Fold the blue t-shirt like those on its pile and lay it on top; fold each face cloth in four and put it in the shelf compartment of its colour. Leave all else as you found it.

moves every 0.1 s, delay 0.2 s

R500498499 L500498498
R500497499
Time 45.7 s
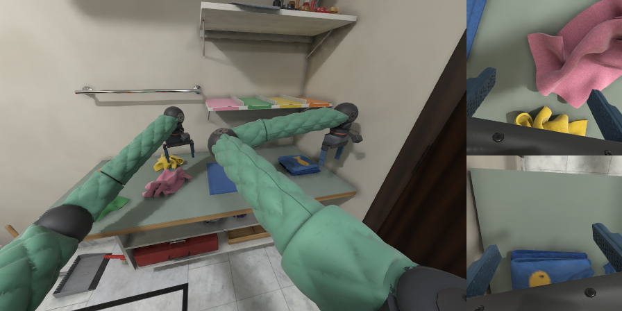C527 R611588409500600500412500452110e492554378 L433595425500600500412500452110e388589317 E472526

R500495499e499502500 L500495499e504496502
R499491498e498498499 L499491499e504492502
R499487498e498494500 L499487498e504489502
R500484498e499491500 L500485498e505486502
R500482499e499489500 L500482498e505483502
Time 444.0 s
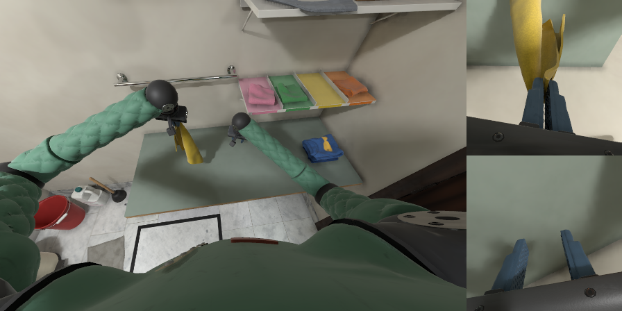C555 R507675399495595530402489518040e604661308 L439619374484590540401485494005e341604297 E491554

L502498498501485493500e500493504
L502498498501486494500e502494505
L502498498500487495500e501494505
L502498498500490496500e500492505
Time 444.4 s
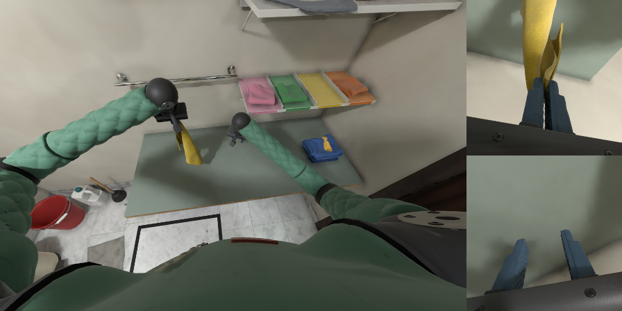C555 R507675399495595530402489518040e604661308 L440619374484591538404495472005e340601298 E491554

L501497499500493497500e499491504
L501499499500496498500
L501499499
hold
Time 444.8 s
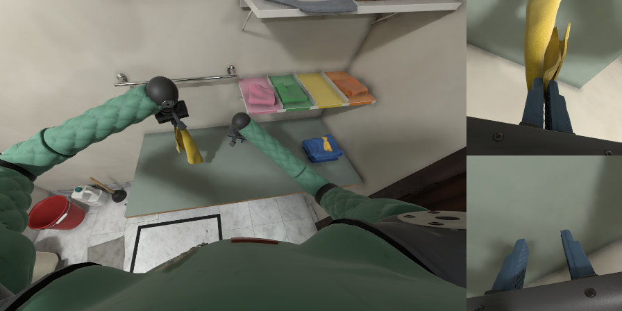C555 R507675399495595530402489518040e604661308 L440619374484592535409500459005e339597299 E491554

hold
hold
hold
hold
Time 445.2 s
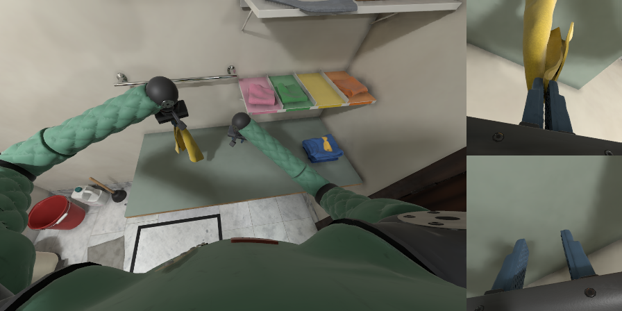C555 R507675399495595530402489518040e604661308 L440619374484592535409500459005e339597299 E491554

hold
hold
hold
hold
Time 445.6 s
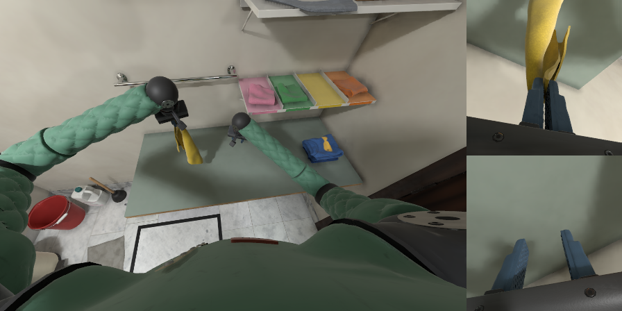C555 R507675399495595530402489518040e604661308 L440619374484592535409500459005e339597299 E491554

L496498505501500500500
L490498513
L484497519501501500500
L482496523501502500500
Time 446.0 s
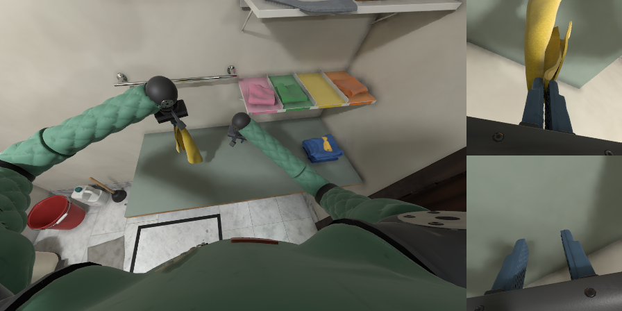C555 R507675399495595530402489518040e604661308 L437619376484592536409500459005e338597299 E491554

L480496525502502500500e495492497
L480497526502502500500e495491498
L481498525
L482499525501502499500
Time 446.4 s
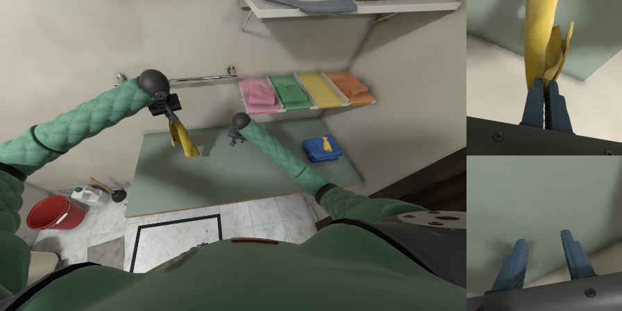C555 R507675399495595530402489518040e605661308 L430618385485592537408501462005e336595297 E491554

L481499527502502499500
L481498529
L479499532502501500500
L479500533502502500500
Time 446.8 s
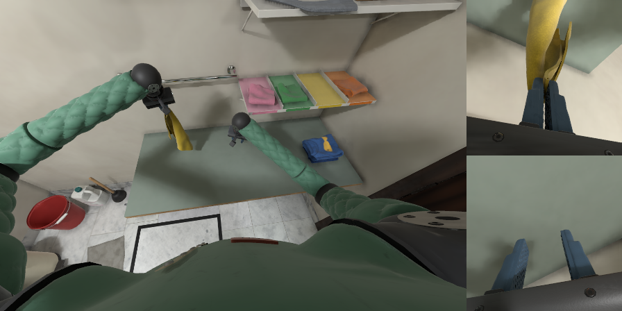C555 R507675399495595530402489518040e605661308 L421619399487591539407502464005e334592295 E491554

L479502532502502499500
L482503529502502499500e503499505
L488504520
L494505511502501499500
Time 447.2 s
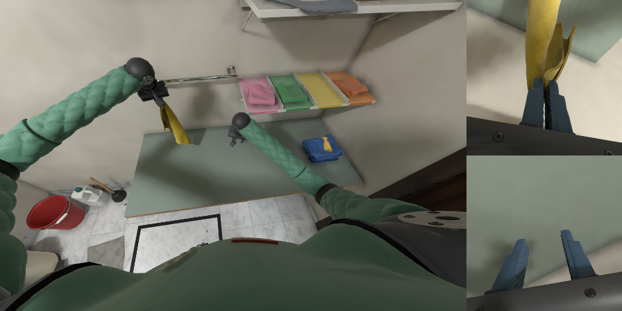C555 R507675399495595530402489518040e605661308 L413620410489591541406503466005e335592296 E491554

L500515501501501498500
L504526495499501498500
L506532491498501498500
L508533490498501498500
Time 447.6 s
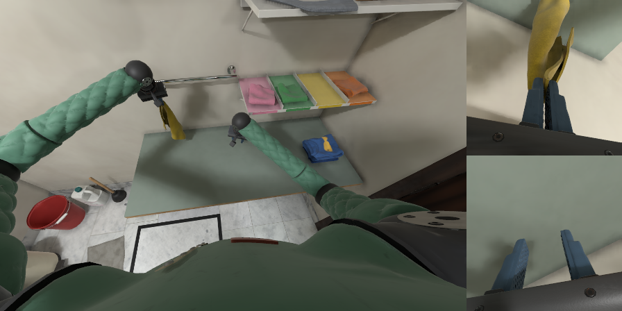C555 R507675399495595530402489518040e605661308 L410625414491590542405505468005e335592295 E491554

L509531488497500498500e505513499
L511529487497500499500
L513527485497500499500
L514526482496500499500
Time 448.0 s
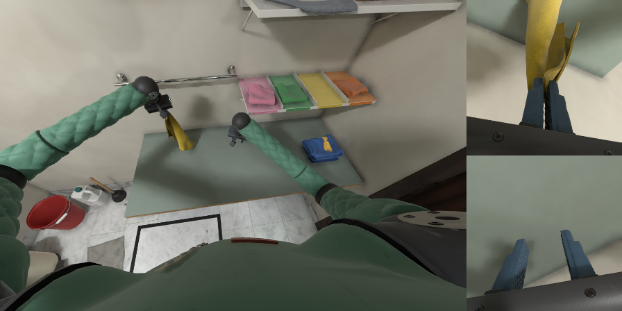C555 R507675399495595530402489518040e605661308 L413639411493592538405506468005e335598293 E491554

L514525481496501499500
L513524482497501499500
L514523481497501500500
L516522480496501500500
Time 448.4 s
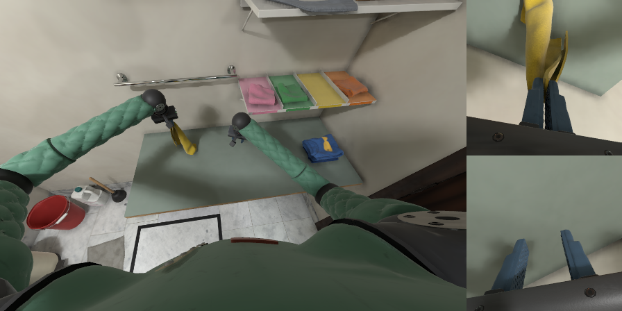C555 R507675399495595530402489518040e605661308 L418651404495594534405506469005e336603291 E491554

L517520481497502500500e507509503
L516518483497502500500
L512513486
L509509489498501500500
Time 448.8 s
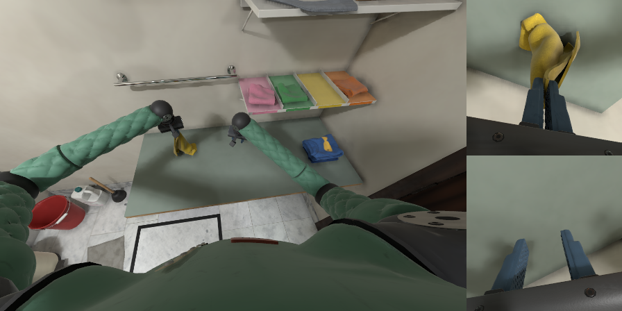C555 R507675399495595530402489518040e605661308 L424660396495595530405504470005e338607290 E491554

L505503493
hold
L501498499
hold
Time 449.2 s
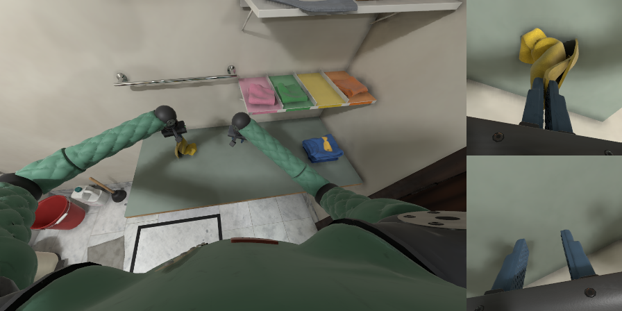C555 R507675399495595530402489518040e605661308 L427664393495596527404504471005e339609290 E491554

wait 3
R505499497500502501500 L505502499500496499500
R509500494500504501500 L509507499499492498500
R514500492500505502500 L514512499498489497500
R517500492500507502500 L517514498498486496500
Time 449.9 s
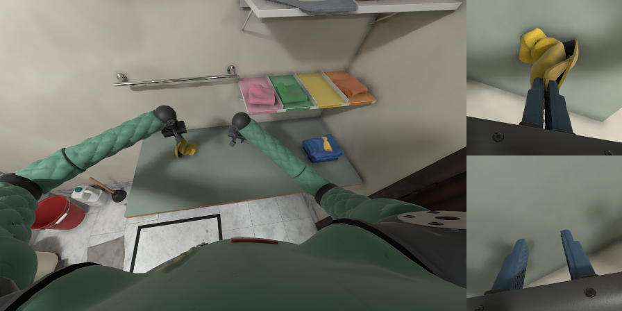C555 R508675399495595530403488520040e606661307 L428665393495596527405505468005e340611290 E491554

R519500492500508503500 L519516498498484495500
R518502492499508503500 L519515498498484496500
R518502492499507502500 L519514498498485497500
R517502492500508502500 L519515497499484497500e520516509
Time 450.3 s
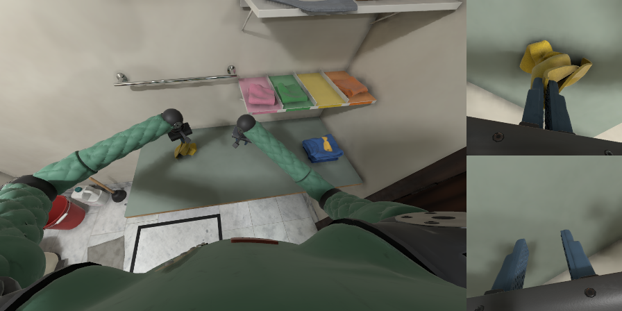C555 R514676396495595531406485530040e609663300 L434671393496597523414509449005e346618292 E491554

R517501492500508503500 L517515497499484498500
R518502492500508503500 L517516496499484499500
R519502492500509503500 L518517496500484499500
R518502492500509502500 L519516496500484499500
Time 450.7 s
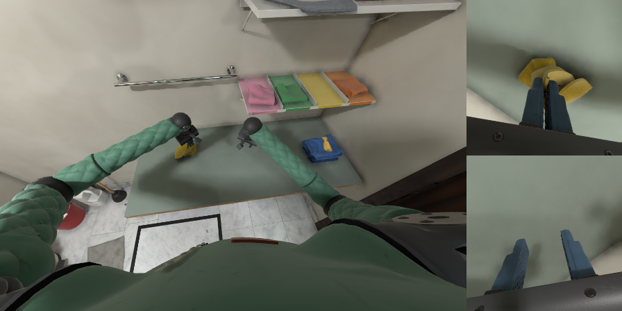C555 R521677393494595530410482540040e613665294 L441678392495598520428510431005e353625294 E491554

R517501492499509502500e506502490 L518517495500483499500
R514501493499508503500 L517517496500484499500
R512501494500508503500 L517518496501484499500
R510501493500507502500 L518517495502484499500
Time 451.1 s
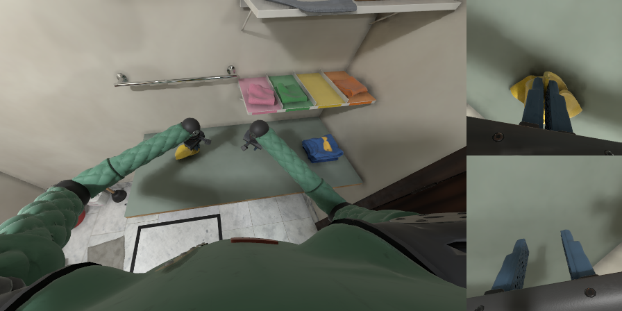C555 R527678390495595530416480550040e615665289 L448685391492598518444510418005e359631295 E491554

R509501494500507502500 L518516494503484499500e520517501
R509500495500507502500 L518517493504484499500
R508501495500506502500 L518518494504484499500
R507500495500506502500 L517519493504484498500
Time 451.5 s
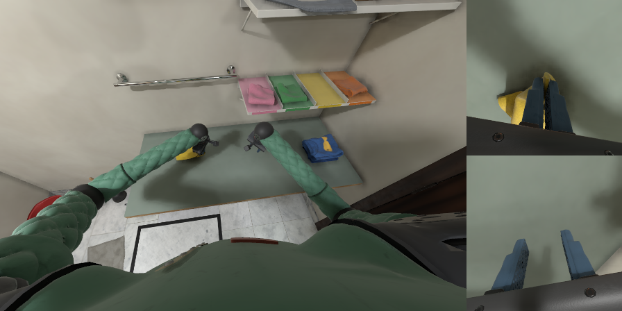C555 R532679388494595531423476560040e617667283 L456693389489598518467514407005e368641294 E491554

R505500495500505501500 L517518493504485498500
R504500496499505501500 L515515494504488499500
R503500497500504501500 L512511495503490499500
R502499498500503501500 L509509496502493499500
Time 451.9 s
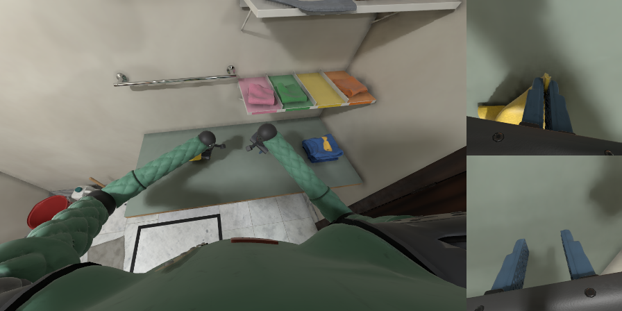C555 R535680387495595531428475565040e617668280 L462701387487597520486519403005e374647292 E491554

L504504498502496500500
L501500499501498500500e503499503
hold
L499498499
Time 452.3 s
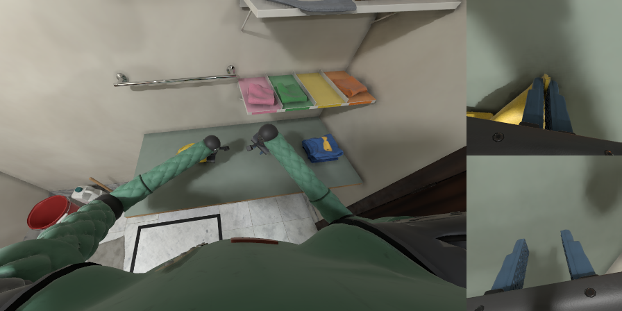C555 R536680386495595531432474568040e616669278 L466705386486596522496522402005e379651290 E491554

R499499499
hold
L499499499
L498499499
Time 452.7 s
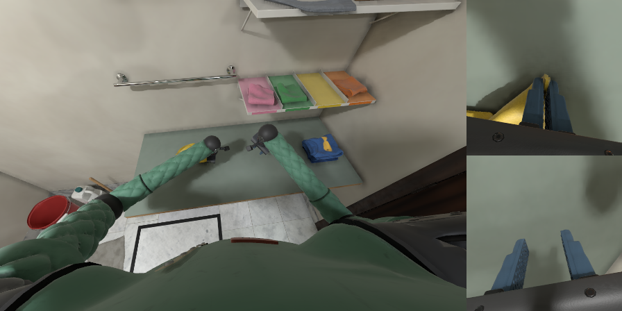C555 R536680386495595531432474568040e616669278 L466705386486596522497522403005e379651291 E491554

hold
hold
hold
L500503497504500498500
L501507496507501497500
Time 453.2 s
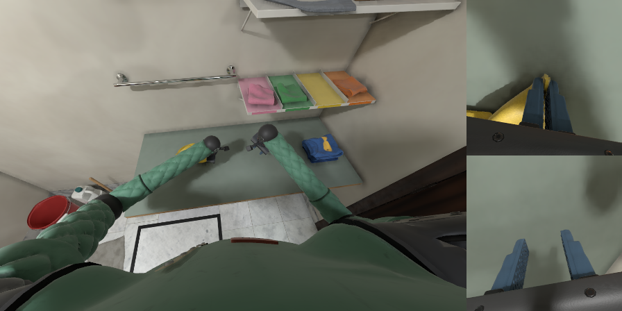C555 R536680386495595531432474568040e616669278 L466705386486596522497522403005e378651290 E491554

L500506496506501498500
hold
hold
hold
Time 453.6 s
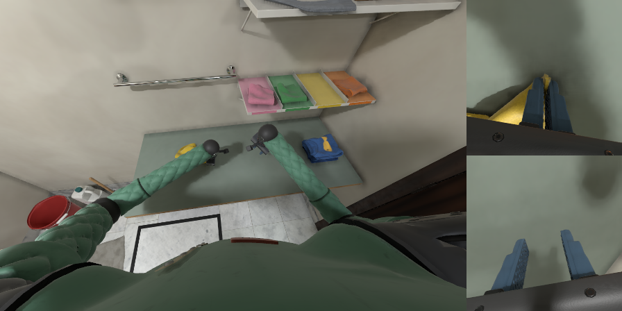C555 R536680386495595531432474568040e616669279 L466707385488595529497529404005e377652287 E491554

hold
L500498499501500500526
hold
hold
L499499499
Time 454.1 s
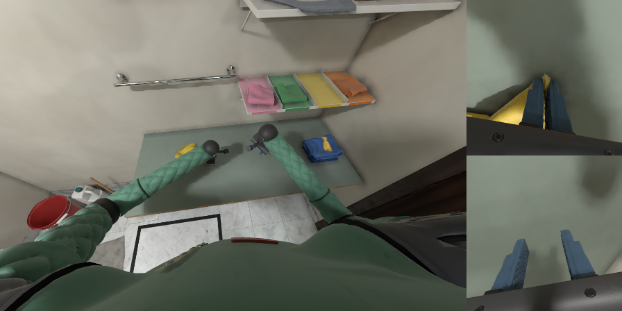C555 R536680386495595531432474568040e616669278 L466707385488595529496529404005e377652287 E491554

hold
hold
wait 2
L500493492499501500500
R499498499500501500500 L500486485498503500500
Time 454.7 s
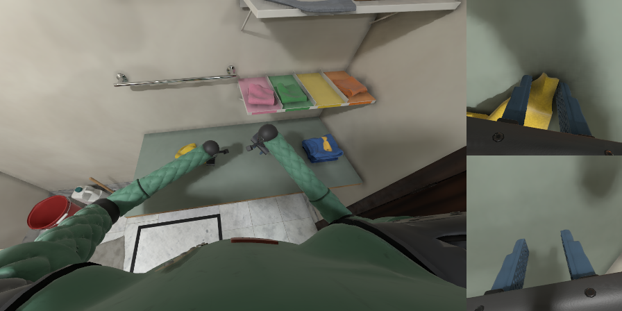C555 R536680386495595531432474568040e616669278 L466707385488595530497529404031e376652286 E491554

R496498498500502501500 L500481483497507500500
R493499498500502501500 L499480487495512500500e488487507
R492499498500502500500 L496482492494514501500e487484511
R491499498499503500500 L495484496495515501500
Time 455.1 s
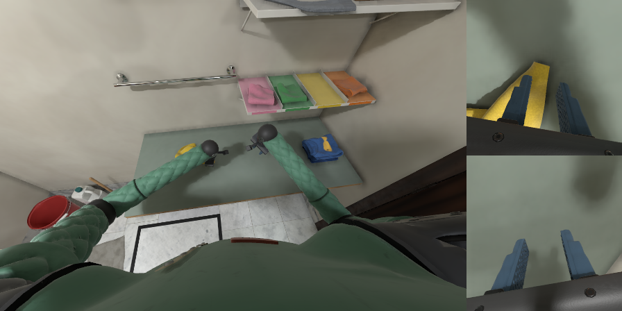C555 R535680386494595530433474570040e615669278 L466701380491596526487525404031e372650286 E491554

R491499498499503501500 L494487498496515502500
R491499498499502501500 L492487499498516502500
R491499498499502500500 L492489498498516502500
R490499498499502500500 L491489498498516503500
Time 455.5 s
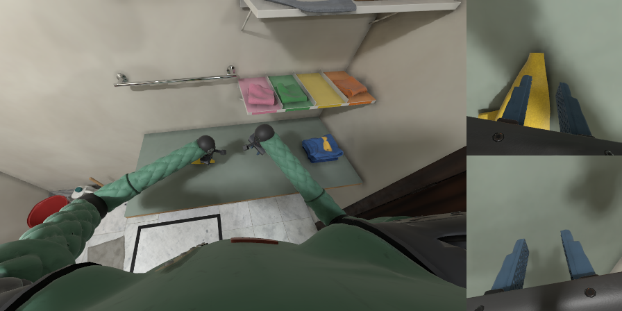C555 R532681386495595530436474572040e612671279 L464696379493597523468520407031e369645289 E491554

R490499498499502500500 L489489498498516503500e487483508
R491500498498503500500 L488490498498516502500e485482507
R491500498 L487490500498516502500
R491500499499502501500 L486491500498516502500
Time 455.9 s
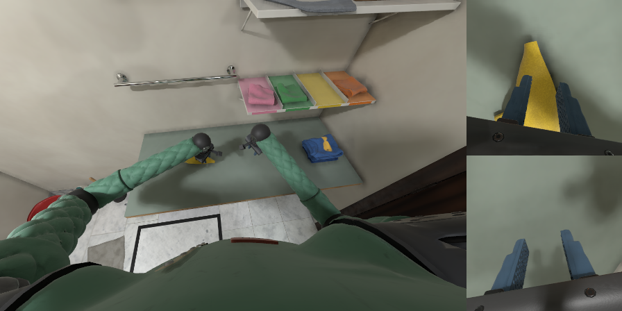C555 R528681385495596528438475574040e608672280 L460692378495598522447516417031e363639291 E491554

R491499499499502501500 L486491499498516503500
R490499499499503501500 L486492498498515503500
R490499499499503500500e489501509 L486491499499515502500
R489499499499502500500 L485492500499516502500
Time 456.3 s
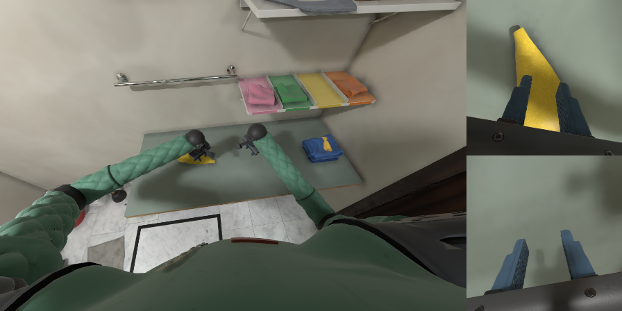C555 R524681385496596526441476577040e604673281 L455689378496598520429511431031e356632291 E491554

R490499500499502501500 L485493499498516502500
R490500500498502501500 L486493500498516503500
R491501499498502500500 L485493499498516503500
R491501499499502500500 L486495499498516503500e490484503
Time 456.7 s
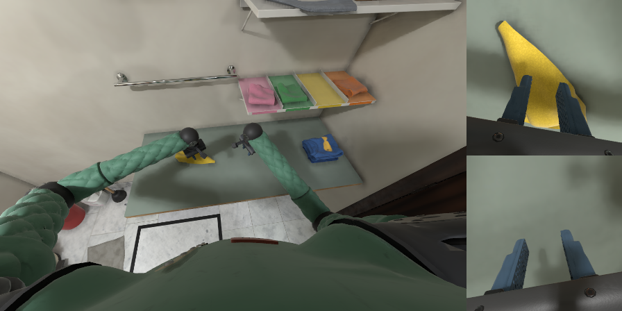C555 R519681385496597524444478580040e598674283 L448686378497598518413507451031e350624291 E491554

R490500498499503501500 L485494500498516503500
R490499499499503501500 L486495500498516502500
R490500499499502500500 L486496500498515502500
R490500499499502500500 L486497500498516503500
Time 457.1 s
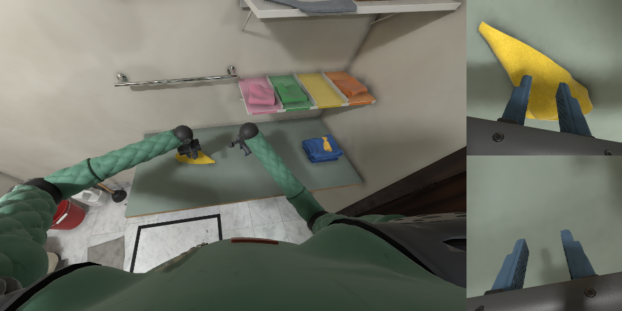C555 R516682385496597522447479582040e595675284 L443685378498599516405503470031e346619291 E491554

R490500498498502501500 L488498500499516503500
R491500498498502501500 L488498500499516502500
R492500498499502500500 L488498500499515502500
R491500498499502500500 L488498501499516502500
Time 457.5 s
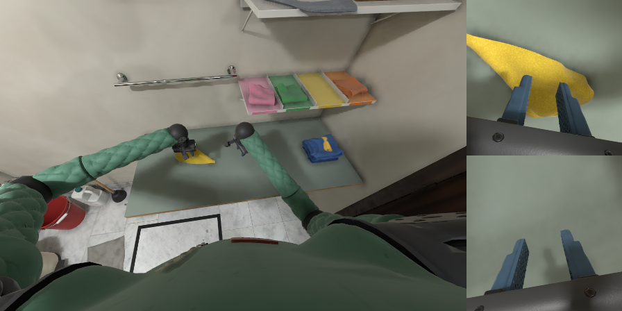C555 R511683385496598520450481584040e589676285 L436684379498599514400499495031e341613290 E491554

R491500499499502500500 L489498501499516502500
R491500500499502500500 L488498501499516502500e495489502
R491501499499502500500 L488499501499516502500e495489502
R490501499499502501500 L488499502499516502500e496490502
